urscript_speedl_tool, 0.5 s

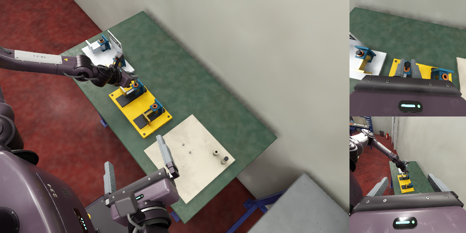R -63 467 136, -27 36 89, 87 -30 39, 110. L -154 897 636, 48 71 52, 74 0 -67, 17. Camera 1929, 4 90 43, 100 -4 0

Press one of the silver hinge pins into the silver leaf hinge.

speedl(in_tool([0.000, 0.001, 0.000, 0.00, 0.00, 0.00]), a=5) # right
rq_move(0) # right
speedl(in_tool([-0.002, 0.001, 0.002, 0.00, 0.00, 0.00]), a=5) # left
rq_move(255) # left
